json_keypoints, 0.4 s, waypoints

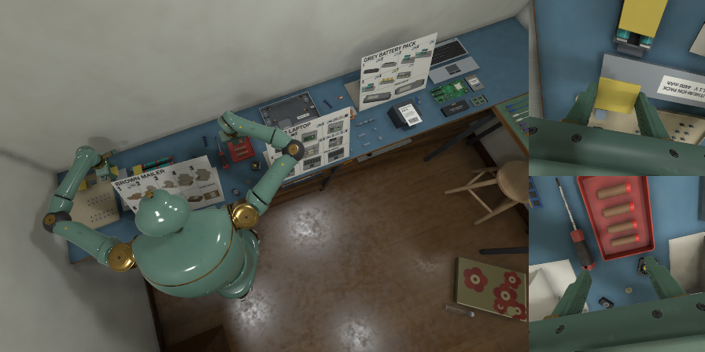R 465 -304 162, 0 0 -100, 0 -100 0, 73. L 574 321 79, 0 1 -100, -100 0 0, 50. Base. Camera -105 -274 1354, 29 -8 -95, -34 -94 -2
{"right": {"points": [465.0, -303.7, 281.6, 465.1, -257.3, 161.6, 465.0, -350.3, 161.6]}, "left": {"points": [573.6, 320.1, 198.7, 538.8, 321.0, 78.5, 609.2, 320.8, 78.8]}, "base": [0.0, 0.0, 0.000]}

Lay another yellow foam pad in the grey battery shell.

{"right": {"points": [464.9, -303.8, 281.5, 465.0, -257.3, 161.5, 464.9, -350.3, 161.5]}, "left": {"points": [563.3, 177.8, 193.6, 530.2, 178.7, 73.5, 596.9, 177.5, 73.7]}, "base": [0.0, -0.1, 0.000]}
